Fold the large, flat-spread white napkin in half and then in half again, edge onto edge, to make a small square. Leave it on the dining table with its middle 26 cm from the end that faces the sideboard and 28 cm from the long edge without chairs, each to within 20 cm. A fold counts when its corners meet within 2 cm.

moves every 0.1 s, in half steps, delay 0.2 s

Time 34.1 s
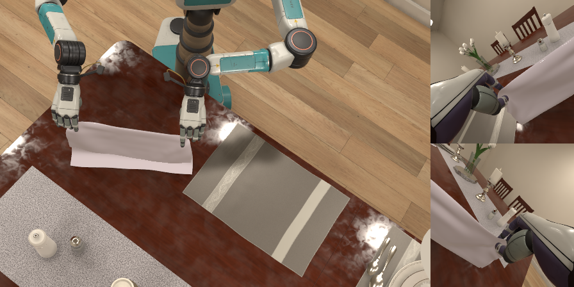C565 R437845414498597474495474404000t517544620i521560622m504551624r487551620l472560608e409826524 L521845409499597474505526597000t519448619i521418624m504452623r488438620l473437608e604804467

hold
hold
hold
hold
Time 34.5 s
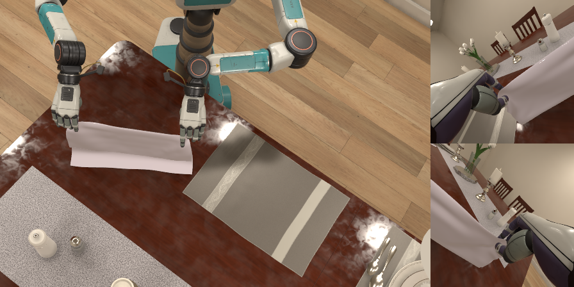C565 R437845414499597474495474404000t517544620i521560622m504551624r487551620l472560608e409826524 L521845409499597474505526596000t519448619i521418624m504452623r488438620l473437608e604804467

R499498492 L499498492
R499498481 L499498481
R500500472 L498500473
R500500468 L499502468
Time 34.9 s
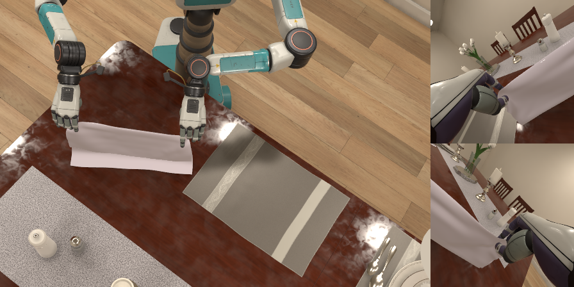C565 R437845413499597474495474404000t517544620i521560622m504551624r487551620l472560608e409825523 L521845409499597474505526596000t519448619i521418624m504452623r488438620l473437608e603804467

R498500467 L499502468e489494498
R499500468 L499500468
R500500472 L499500470
R497500475e501476480 L500502477
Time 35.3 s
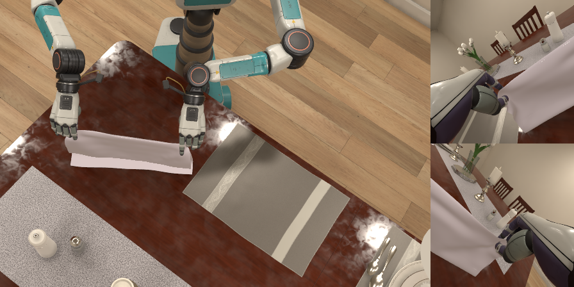C565 R437846406498597475495475403000t517544620i521560622m504551624r487551620l472560608e407816518 L521846402499597475505526597000t519448619i521418624m504452623r488438620l473437608e601803466

R497500482e503500486 L500502483
R498500488 L499500487
R500500494
L499498498
